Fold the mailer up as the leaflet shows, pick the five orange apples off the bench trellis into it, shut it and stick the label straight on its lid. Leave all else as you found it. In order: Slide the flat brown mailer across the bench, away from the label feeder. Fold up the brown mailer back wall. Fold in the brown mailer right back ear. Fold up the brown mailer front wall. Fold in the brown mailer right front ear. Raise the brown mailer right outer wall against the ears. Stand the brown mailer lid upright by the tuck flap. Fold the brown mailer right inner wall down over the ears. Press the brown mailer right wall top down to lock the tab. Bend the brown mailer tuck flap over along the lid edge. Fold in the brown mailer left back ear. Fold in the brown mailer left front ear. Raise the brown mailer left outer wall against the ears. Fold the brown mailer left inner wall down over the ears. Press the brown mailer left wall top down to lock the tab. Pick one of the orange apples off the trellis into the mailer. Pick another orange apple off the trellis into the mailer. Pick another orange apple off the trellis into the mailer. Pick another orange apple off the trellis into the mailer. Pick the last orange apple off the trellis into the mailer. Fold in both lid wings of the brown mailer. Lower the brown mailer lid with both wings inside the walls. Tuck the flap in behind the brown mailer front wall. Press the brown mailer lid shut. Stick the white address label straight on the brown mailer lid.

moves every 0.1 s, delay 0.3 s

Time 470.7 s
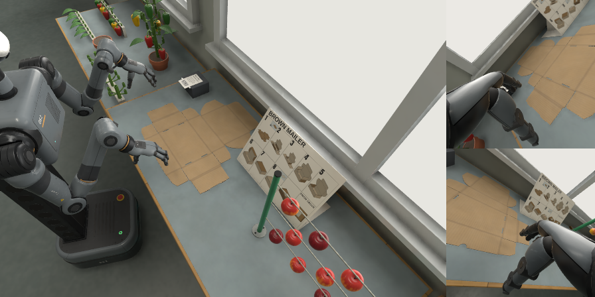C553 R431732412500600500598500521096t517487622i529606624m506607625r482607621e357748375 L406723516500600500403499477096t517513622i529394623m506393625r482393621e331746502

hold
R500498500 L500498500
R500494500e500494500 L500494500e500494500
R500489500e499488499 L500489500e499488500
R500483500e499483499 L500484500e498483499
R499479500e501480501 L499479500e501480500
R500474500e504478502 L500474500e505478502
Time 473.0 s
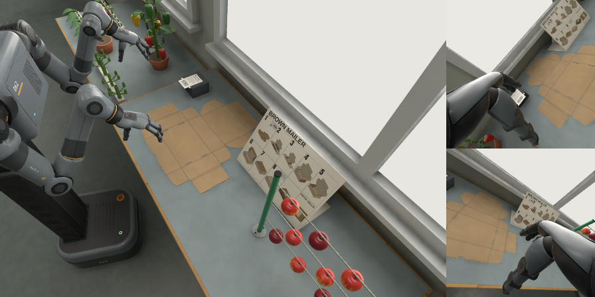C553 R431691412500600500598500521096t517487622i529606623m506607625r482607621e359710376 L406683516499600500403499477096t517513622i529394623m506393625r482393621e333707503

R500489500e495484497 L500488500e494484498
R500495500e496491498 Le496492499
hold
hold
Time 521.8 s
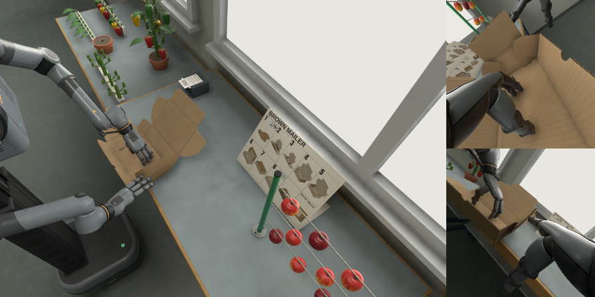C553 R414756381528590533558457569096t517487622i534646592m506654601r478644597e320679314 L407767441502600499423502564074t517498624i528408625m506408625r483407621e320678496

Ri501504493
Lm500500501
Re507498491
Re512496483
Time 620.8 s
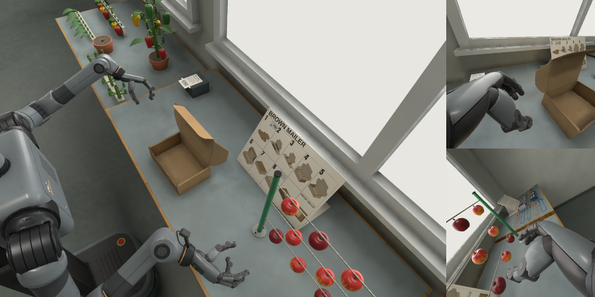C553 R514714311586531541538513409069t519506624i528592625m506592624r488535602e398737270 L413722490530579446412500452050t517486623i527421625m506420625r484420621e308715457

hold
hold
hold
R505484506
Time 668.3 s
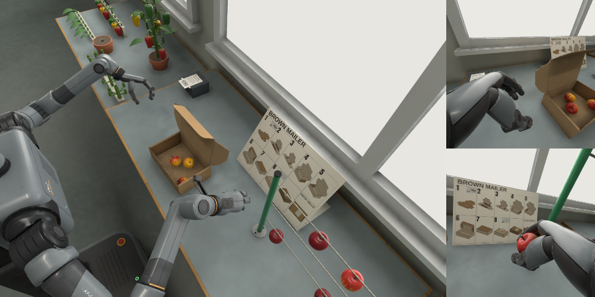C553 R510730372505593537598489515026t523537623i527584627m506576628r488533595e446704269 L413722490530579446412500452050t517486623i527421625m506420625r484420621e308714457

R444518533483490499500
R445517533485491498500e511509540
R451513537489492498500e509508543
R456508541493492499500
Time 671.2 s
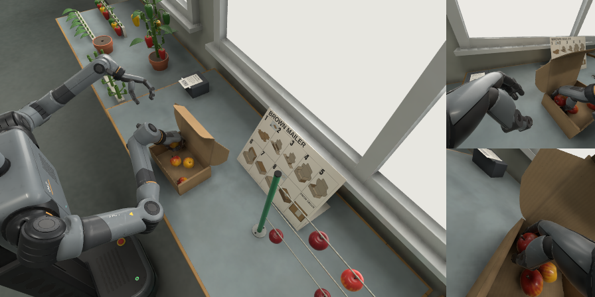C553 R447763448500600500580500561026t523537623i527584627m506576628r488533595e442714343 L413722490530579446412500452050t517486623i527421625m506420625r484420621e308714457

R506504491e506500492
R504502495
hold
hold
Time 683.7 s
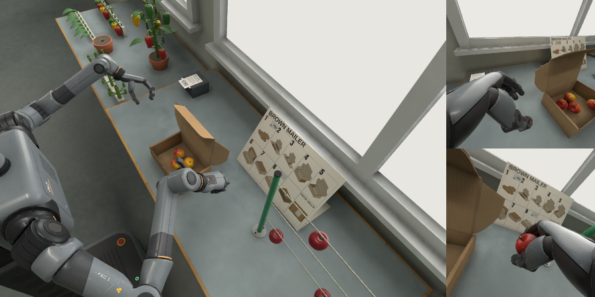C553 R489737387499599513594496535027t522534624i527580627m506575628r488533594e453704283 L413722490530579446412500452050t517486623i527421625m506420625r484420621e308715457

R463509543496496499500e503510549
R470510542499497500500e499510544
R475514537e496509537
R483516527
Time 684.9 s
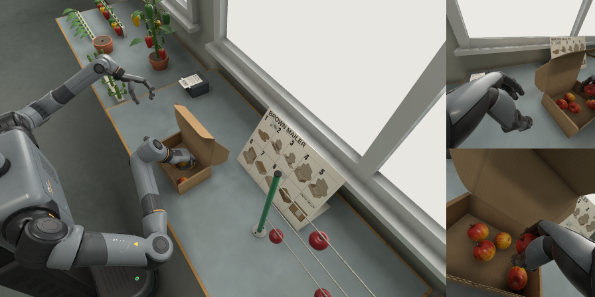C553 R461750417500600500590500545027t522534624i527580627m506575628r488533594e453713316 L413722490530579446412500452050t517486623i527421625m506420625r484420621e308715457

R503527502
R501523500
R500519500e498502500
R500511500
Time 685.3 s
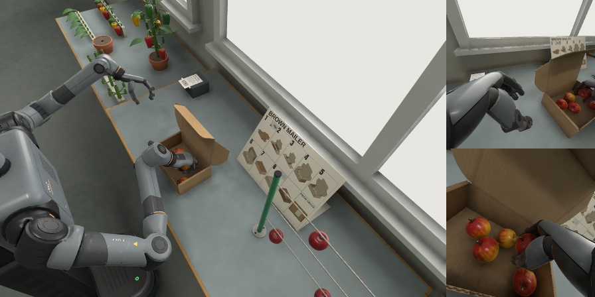C553 R463762418500600500590500545027t522534624i527580627m506575628r488533594e451716317 L413722490530579446412500452050t517486623i527421625m506420625r484420621e308715457

hold
Ri500497500m500496500
Rr500501502
Rm500496500
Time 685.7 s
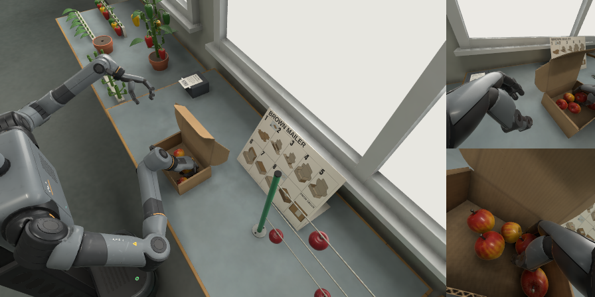C553 R463767419500600500589500545027t522534624i527580627m506575628r488533593e450717317 L413722490530579446412500452050t517486623i527421625m506420625r484420621e308715457

Rt499495500i501505500m500502499
Rt499491501r500502503
Rt499491501i501505500
Rt499491501i501505500m500502500
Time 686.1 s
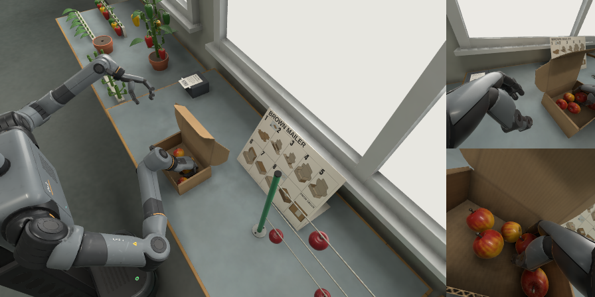C553 R463767418500600500589500545026t522534624i527582627m506571628r488533593e450717317 L413722490530579446412500452050t517486623i527421625m506420625r484420621e308715457

R500501499500500500500t499491501m500502500
Rt499491500i500502500m500502499
Rt499491500m500502499
Rt498491500i500499500m500502499
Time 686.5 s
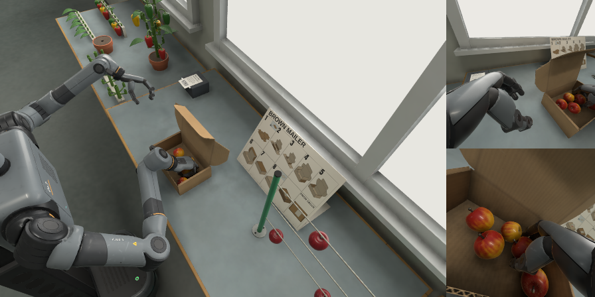C553 R463767418500600500589500545043t520523625i527589627m506575627r488534594e450717317 L413722490530579446412500452050t517486623i527421625m506420625r484420621e308715457

Rt498491499m500502499
Rt499491499m500502499
Rt499492499m500503500
Rm500504500
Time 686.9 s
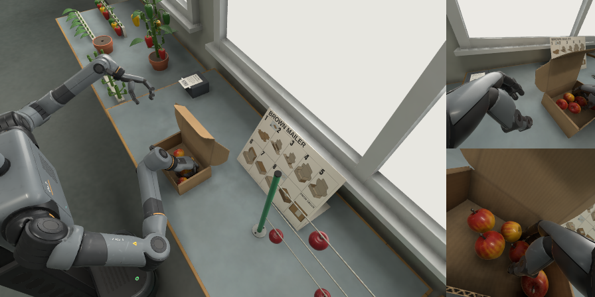C553 R463767418500600500589500545054t519512625i527589627m506577626r488534594e450717317 L413722490530579446412500452050t517486623i527421625m506420625r484420621e308715457

Rm500504500r500501502
R500498499t500499500m500503500
R500487499m500503500
R500475499m500504500
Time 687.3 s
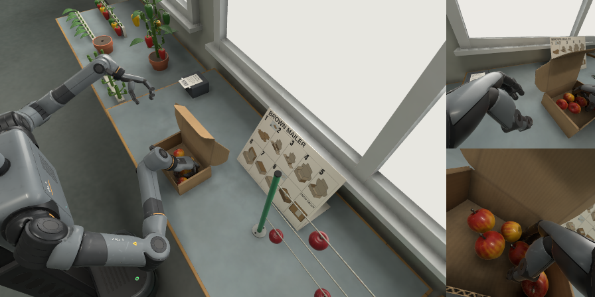C553 R463767418500600500590500545064t518505624i527589627m506581626r488534594e450717317 L413722490530579446412500452050t517486623i527421625m506420625r484420621e308715457

R496467498t500501500i500502500
R495465493i500502499m500503499
R502464484i500502499m500503499
R511466474i500502499m500503499e510486477
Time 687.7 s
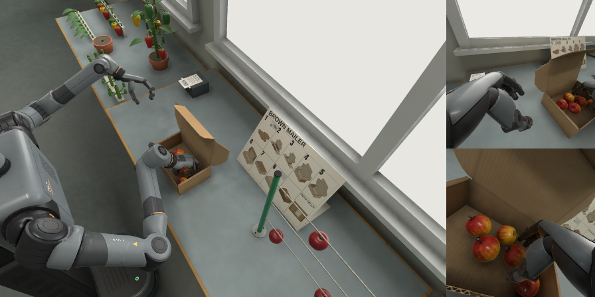C553 R463758418500600500590500544066t518504624i527589627m506585626r488535596e452715316 L413722490530579446412500452050t517486623i527421625m506420625r484420621e308715457

R521476462500501500500t500501500m500504500e509486464
R529486454500502500500i500502499m500504500e504488455
R527493458499502501500i500502499e500490459
R520496469499502500500i500502499m500501500e499491470
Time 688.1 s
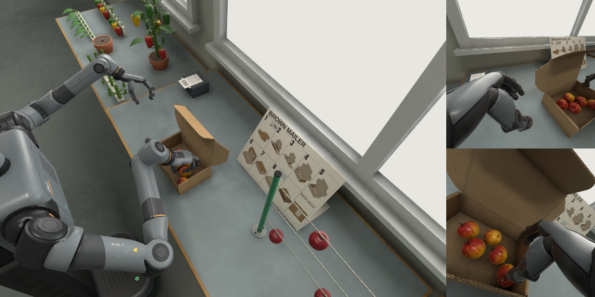C553 R467744407501600501590499544069t518505624i528592626m506589625r488535596e455710306 L413722490530578446412500452050t517486623i527421625m506420625r484420621e308715457

R511499484i500500499
Ri500499500
Ri500498500
hold
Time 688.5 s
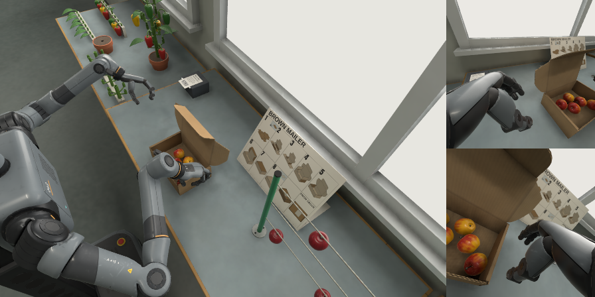C553 R476742393500600500591500542070t518506624i528593625m506591625r488535596e455706292 L413722490530579446412500452050t517486623i527421625m506420625r484420621e308715457

R502499498502500501500t499502500i500497500m500497500r499521518 L503500499499499500500t500497500i500503500m500504500r500503500
R512494491507498504500t499507500i499492500m500491500r497540525 L515500500496493500500t500495500i500505500m500505500r500505500
R523489483513495508500t499510500i499488500m500488500 L529500501493487500500
R535484475520493512500t500510500i499489500m500488500 L542499501490482501500t500496500i500502500m500501500r500503500
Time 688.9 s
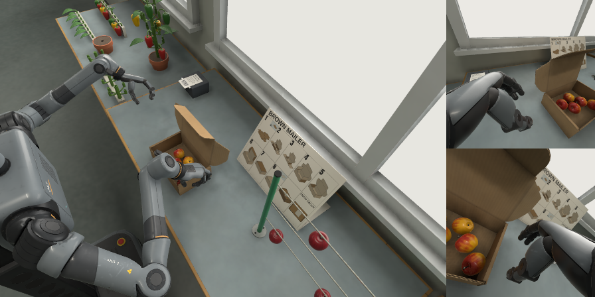C553 R476742393500600501591500542068t518506624i528591625m506591625r488538600e455706292 L414722490530578445413500451049t517486623i526421625m506421625r484420621e308715457

R541480471524492513500t500498500i500497500m500497500r499511501 L549499501488478501500t500488498i500507499m500504499r500502500
R536480474522494511500t501510498i500494499m500497499r500502500 L550500499488477500500t500499500i500501500m500501500
R528484483517496509500t500501500i500497500m500497500 L546501496490480500500t500493499i500505499m500503499
R521490501511497508500t500505500i500495500m500495500e502494499 L533501491494488500500t500505501i500497500m500498500
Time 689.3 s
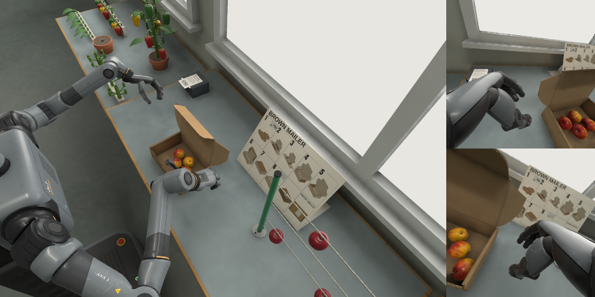C553 R489735384483595526586502550047t517515624i527579625m506578625r485575621e450701273 L431722491543570444428490432038t517480623i526426625m506425625r485425621e318716459

R517494518507497508500t500511498i499493499m500496499 L518501488
R519494531507497510500t502526494i499486497m500493498 L508501492i500497501
R522493537507497513500t500505499i500497500m500498500 L502501497
R524492540508497514500t499491502i500505501m500501501
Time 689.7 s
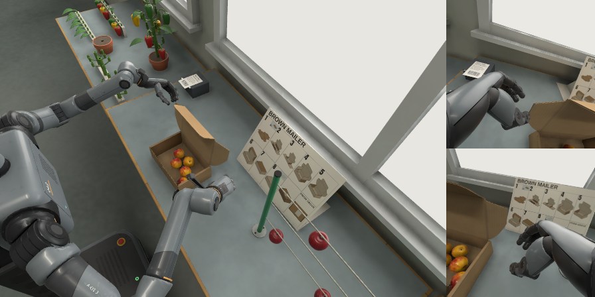C553 R499730384469585542583503556038t517520624i526574624m506575624r485575621e450698271 L446722488554565446442482421036t517478623i526427624m506426624r485425621e328718458

R525492541508496513500
R524493540508496513500
R521493538508497512500m500501500 L500500500499500500500
R510496528505498509500
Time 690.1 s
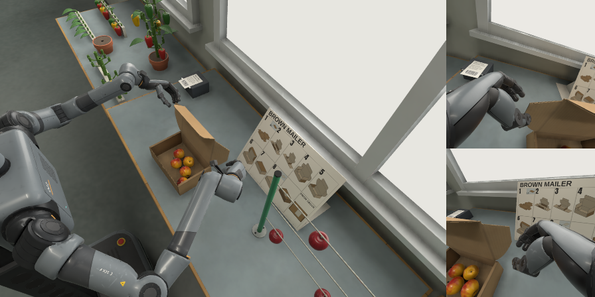C553 R509726402450572549578513561034t517523623i526573624m506573624r485575621e458701293 L446722487554565446442483421039t517480623i526426625m506425624r485425621e328719458

R501499516502499504500
R498500505501500501500
R499500500
hold
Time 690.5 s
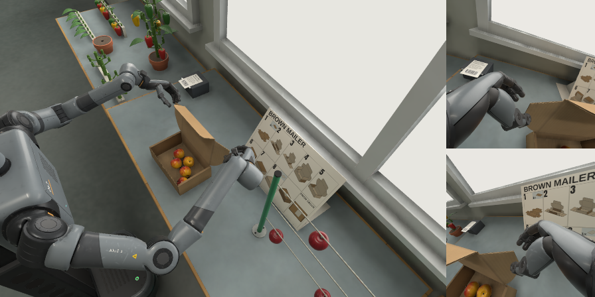C553 R514724415439560552573519566038t516520624i526575624m506574624r485575621e461699311 L447722487554565446442482421039t517480623i526426625m506425624r485425621e328719458

hold
hold
R499500500t500502499 L500500499t500499500i500501500
R494499502500501500500t500507499i500496500m500495500r500495500 L504499493t500495500i499506500m500504500r500505500
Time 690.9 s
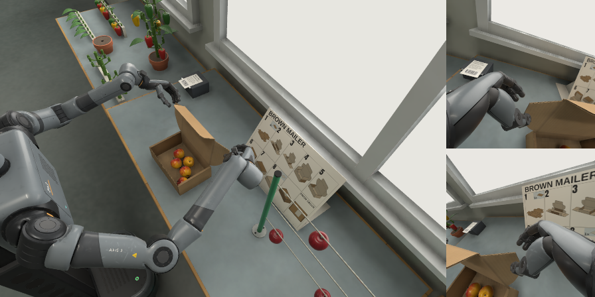C553 R513724415439559552573518565038t516520624i526575624m506574624r485575621e461699311 L447722487554565446442482421039t517480623i526426625m506425624r485425621e328719458

R488498504500502500500t500506500 L508500488
R485498504i500496500 L510500485i499506500m500504500
R485498504499501500500t500503500i500496500m500495500r500495500 L511500485t500496500i499506499m500504500r500505500
R485498505499502500500t500504500i500496500m500495500 L511499485i499506499m500504500
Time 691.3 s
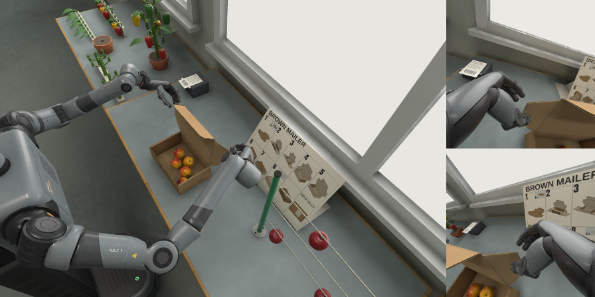C553 R511724416439559553574518564030t516524623i526572624m506571624r485571621e460700309 L448722484554565446442482421032t517477623i526430625m506428624r485429621e329719458

R486498505i500496500r500496500 L509500486t500497500i499506500m500504500r500505500
R491499503t500503500i500496500m500495500r500501500 L505500491t500496500m500504500r500505500
R497499501t500504500i500496500m500495500 Li500504500m500504500r500505500
Rt500504500i500496500m500495500 Lt500496500i499505500m500504500r500505500
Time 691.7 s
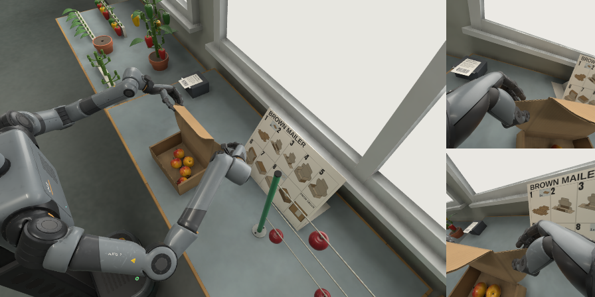C553 R504723418441560554576519563021t517528624i525567624m506565624r486567621e459702305 L453722478554565446442482421022t517474623i525437624m506433624r486434621e332721457

Rt500504500i500496500m500495500 Lt500496500i499505500m500504500r500505500
Rt500504500i500496500m500495500 L500500500t500496500i500505500m500504500r500505500
R500500499500502500500t500504500i500496500m500495500 Lt499496500i499506500m500505500r500505500
R499500497499507499500t500504500i500496500m500495500 Lt499496500m500505500r500499500
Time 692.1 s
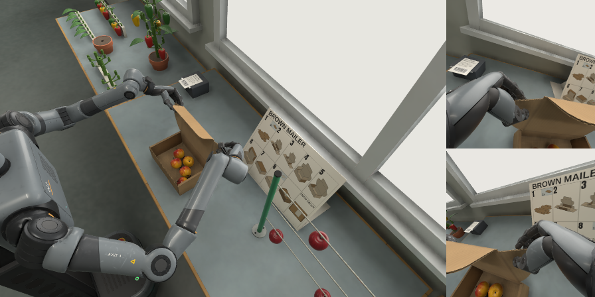C553 R504723418441560554576519563012t517532624i525563624m506560624r485569621e459702305 L453722477554565446442482421013t517469624i524442625m506437624r486439621e332721457

R497499495498512499500t500499500i500495500m500500499 Lt500496500m500505500
R496499495498514499500i500495500m500500499 Lt500495500m500505500
R495499496498514498500i500495500e497500483 Lt500499500m500505500
R496499496498510499500i500495500 Lt500499500i500502500m500501500
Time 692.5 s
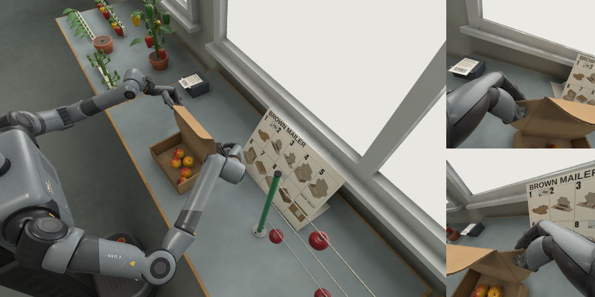C553 R503723417447561558582519555006t517534624i524558625m506557625r485569621e459703301 L453722477554565446442482421003t517465624i524448625m506443624r486441621e332721457

R496499496499506499500t501510497i500497498m500497499r500499500 Lt501489496i499507497m500502498r500502499
R497500497499505499500t502519494i499493496m500495498r500498500 Lt503479492i499512495m500504497r500503499
R497499497500505500500t502516495i500496497 Lt504473488i499515493m500507496r500503499
R496498497500505500500t502514495i500494497m500493497r500498500 Lt504475489
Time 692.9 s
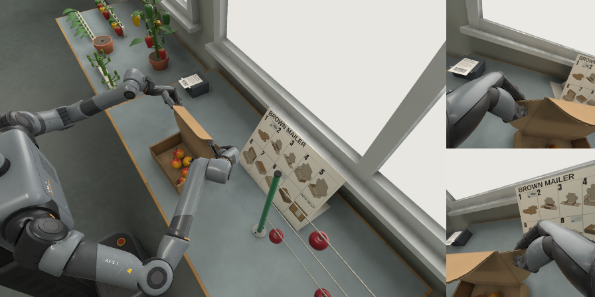C553 R502722416458564564589518541005t516534624i524552624m506558625r485569621e457703296 L453722477554565446442482421001t517464624i524449625m506445625r486440621e332721457

R495498496499506499500t502514495i499493497r500498499 L499500500500499500500i499515493r500503499
R490498492498512499500i499492497r500498499 L498499495501495501500
R485498489498518499500t502514495m500493497 L497497491502490502500
R485497492498519498500t503516494i499491496m500492496r500499500 L495497488503486502500
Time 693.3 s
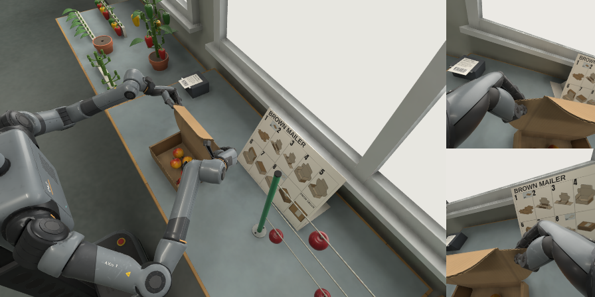C553 R500722414464565567593518533000t516538623i524552623m506557625r486566621e456705293 L454722477554565446442482421000t516462623i524449625m506445624r486441621e332721456

R487497498497517498500t503519492i499490495m500491496 L496497488503484501500
R489498502497517499500t504521492i499489495r500498500 L498499489502483502500
R490499504498517499500t504520492 L499499490502483502500
R490499504498516498500t504519492i499488494 L500498489502483501500
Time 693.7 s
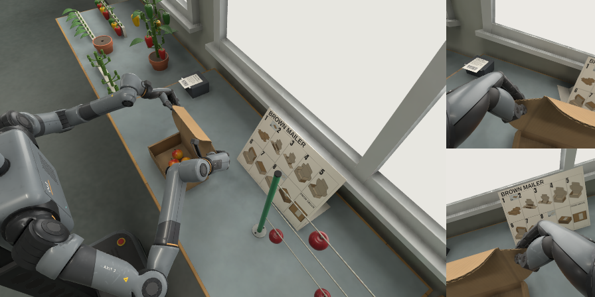C553 R496721411484568571599516506000t516539622i524552623m506557624r486565620e453709291 L452721474561568460459484410000t516461623i524449625m506445624r486441621e331724454

R490499504498516498500 L501498489502484501500
R490499505498515499500i499486493r500499500e502503521 L502498489503484501500
R490500506497514499500 L502499490503485501500
R491500506497515498500 L503499490502485502500
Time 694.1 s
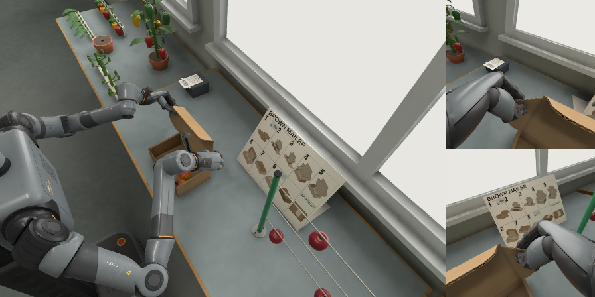C553 R493721411505571570597513480000t516540622i524553623m506555624r486564620e452713298 L451721472567571479484486402000t516461623i524449625m506445624r486441621e335727450

R491500506498514499500 L503499490502486502500e519500496
R490500507498510499500 L503499489502489501500e516500497
R489499508498506499500 L504498488501493500500e513501496
R490499509499503500500 L505498488500497500500t505478491i499518492e511500496
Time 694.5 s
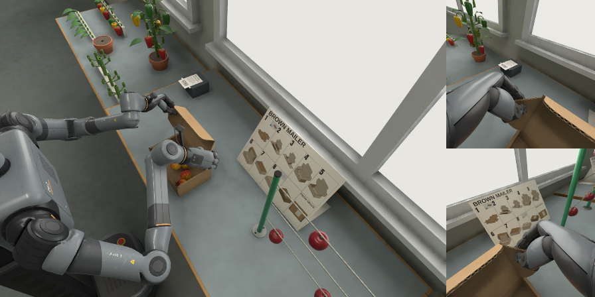C553 R491721412522573565590510458000t517540622i524554623m506555623r486563620e452714307 L451721469568574498507491401000t516461623i524448625m506445624r486442620e342728448

R491500510 L506499489e508500497
R493501508i499485494m500496498r500499500 L505500491
Ri499486495
Lt502478491i498519492m500503499
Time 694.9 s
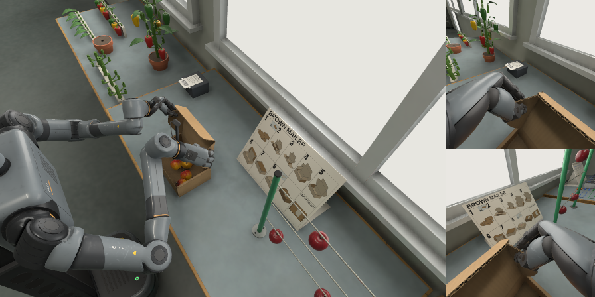C553 R488720414528574562587508451000t518540622i524555624m506553623r486563620e452715313 L452720466567574504515492402000t518460623i524446626m506447623r487444620e346729446

Rt501518492i499484493m500497498r500499500
R496500504501498500500t500514494i499488495m500498499 L503500496500501499500t501483493i499515494m500502499
R495501503505499495500t500505499i500496499m500499500 L502501493503501493500t500495498i500506498m500501499
R493502501508499490500t500499500i500501500m500501500r500501500 L501502490506501488500t500501500i500500499m500500499r500499500
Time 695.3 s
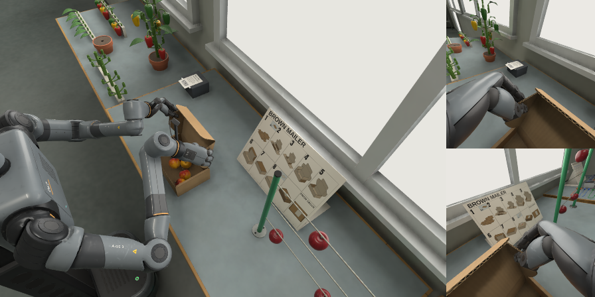C553 R488720414528574562587508451000t518540622i524556624m506553623r486562620e452715314 L452720465567574504516492402000t518460623i524445626m506447623r487444620e346729446

R491502501510499488500t500499500i500501500m500501500r500502500 L500502489507500486500t500502500i500500499m500499500r500498500
R491503502510500489500t500498500i500501500m500502500r500503500 L499503490507500486500t500502500i500500499m500498500r500497500
R492503503507499493500t500497500i500500499m500502500r500504500 L500502491504501491500t500503500i500500499m500498500r500497500
R492501504t500493500i500503499m500506500r499507500e500500499 L501501491501501496500t500506500i500497499m500494500r499494500
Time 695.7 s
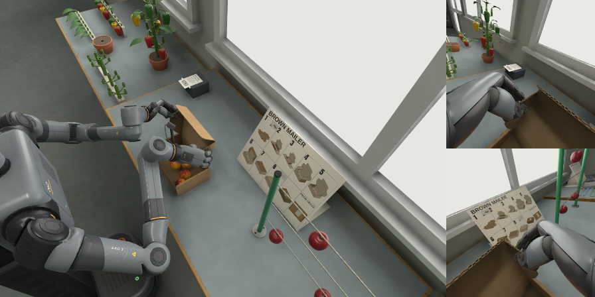C553 R486720414537563569587503451002t518538623i525560625m506555623r486562620e450718310 L452721463577563511516497401002t519462623i524441626m506446623r487443620e341732444

R492501504t499488500i501506498m500511500r499509501 L501500491t499513500i501491498m500488500r499489501
R492501504i501505498m500512500r499506501 L501500491t498511500i501492498m500485501e501499501
R491501505t499494501i500503499m500507501r500502501 L501500490t499506500i501495497m500490501r500495501
R491500505m500501501r500498500 L501500490t499500500m500498501r500500501
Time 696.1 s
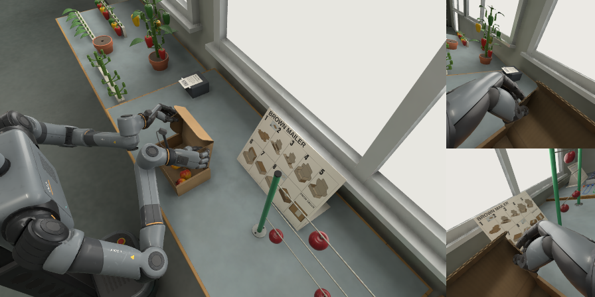C553 R483721415541556572587500451015t518532623i525567625m506562624r485569620e449719308 L452721460582556513516500401015t518468623i525434626m506440623r486436620e338734442

R494500504i500496500r500496500 Li500504498m500503500
Rt500501500i499493499r500496500 L501499496i499506499m500503500
R498501502i499492499 Li499508500
Ri499491499 Li499509500m500502500
